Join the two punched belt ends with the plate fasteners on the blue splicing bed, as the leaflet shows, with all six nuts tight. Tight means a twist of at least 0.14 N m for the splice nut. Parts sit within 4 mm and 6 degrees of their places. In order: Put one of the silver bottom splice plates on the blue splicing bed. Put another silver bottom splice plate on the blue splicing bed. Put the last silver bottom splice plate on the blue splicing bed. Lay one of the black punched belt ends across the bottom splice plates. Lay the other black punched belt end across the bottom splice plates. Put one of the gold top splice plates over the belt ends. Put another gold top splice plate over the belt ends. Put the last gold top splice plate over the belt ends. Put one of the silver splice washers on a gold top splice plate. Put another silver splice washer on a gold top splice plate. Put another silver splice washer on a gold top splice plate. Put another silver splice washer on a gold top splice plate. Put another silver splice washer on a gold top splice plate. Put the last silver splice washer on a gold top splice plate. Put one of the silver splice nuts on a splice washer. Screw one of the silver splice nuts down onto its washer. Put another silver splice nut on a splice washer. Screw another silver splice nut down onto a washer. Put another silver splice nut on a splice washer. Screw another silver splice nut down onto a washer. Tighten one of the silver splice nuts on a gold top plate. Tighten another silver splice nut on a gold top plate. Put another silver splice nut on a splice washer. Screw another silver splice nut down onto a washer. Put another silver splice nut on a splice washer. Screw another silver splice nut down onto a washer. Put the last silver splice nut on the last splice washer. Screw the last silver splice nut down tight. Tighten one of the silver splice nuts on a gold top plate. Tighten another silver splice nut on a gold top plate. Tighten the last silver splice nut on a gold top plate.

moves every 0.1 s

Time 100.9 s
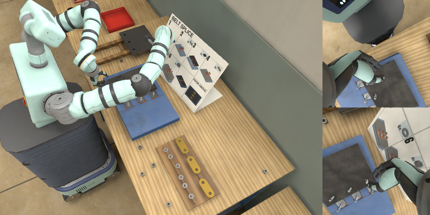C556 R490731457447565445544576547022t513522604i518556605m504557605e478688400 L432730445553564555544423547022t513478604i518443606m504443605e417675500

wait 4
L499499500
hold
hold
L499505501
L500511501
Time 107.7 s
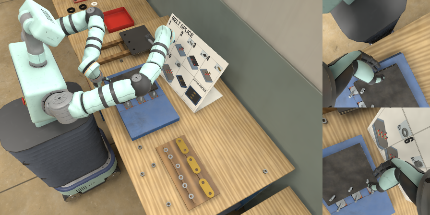C556 R490731457447564445544576547022t513522604i518556605m504557605e478687400 L434742446553564555544424547021t513478604i518443606m503445605e419683501

L500477501
L500478501e497491502
L500485501e498496502
hold
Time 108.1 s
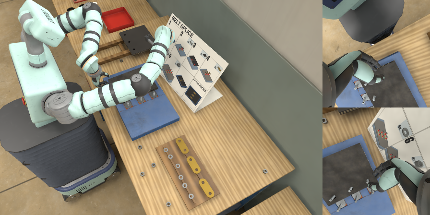C556 R490731457447564445544576547022t513522604i518556605m504557605e478688401 L434733446553564555544424547022t513478604i518443606m503443605e418678502

hold
L498499500
R498498500t500497500i500503500m500503500 Lt500502500i500498500m500498500
R496496495500496500500t500492500i500508500m500508500 L496498507500497500500t500508500i500493500m500493500
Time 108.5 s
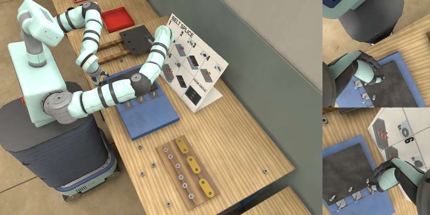C556 R490731457447564445544576547023t513521604i518557605m504557605e478687400 L434732446553564555544423547022t513478604i518443606m503443605e418678502

R493493487500490500500 L491497514500492500500i500492500m500492500
R490490480500485500500 L487496522500487500500
R488488474499481500500e503499479 L484495530500483500500
R488486471499476500500 L482495537500479500500
